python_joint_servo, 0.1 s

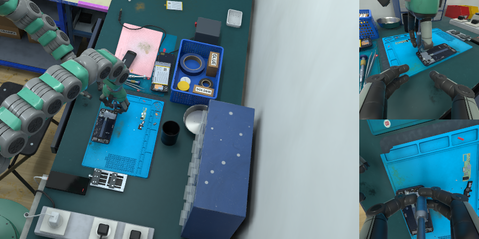R joints -27 22 -4 9 3 26 70, 673 189 40, 0 0 -100, 81 -59 0, 2, tips 0 -11 129, 12 6 130, -12 10 131. L joints 17 15 30 26 21 14 -43, 611 279 51, 47 -72 -52, -84 -54 0, 40, tips 0 29 145, 12 -28 146, -12 -28 147. Camera 455 -762 1531, 26 48 -84, 95 -29 13
right.servo_j([-0.472, 0.387, -0.074, 0.160, 0.059, 0.446, 1.222])
right.gripper.move(0.002)
right.move_thumb(0.000, -0.011, 0.129)
right.move_index(0.012, 0.006, 0.130)
right.move_middle(-0.012, 0.010, 0.131)
left.servo_j([0.296, 0.260, 0.520, 0.460, 0.364, 0.253, -0.750])
left.gripper.move(0.040)
left.move_thumb(0.000, 0.029, 0.145)
left.move_index(0.012, -0.028, 0.146)
left.move_middle(-0.012, -0.028, 0.147)

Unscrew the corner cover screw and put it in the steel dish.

right.servo_j([-0.435, 0.385, -0.099, 0.165, 0.080, 0.440, 0.906])
right.gripper.move(0.000)
right.move_thumb(0.000, -0.008, 0.127)
right.move_index(0.012, 0.005, 0.129)
right.move_middle(-0.012, 0.007, 0.129)
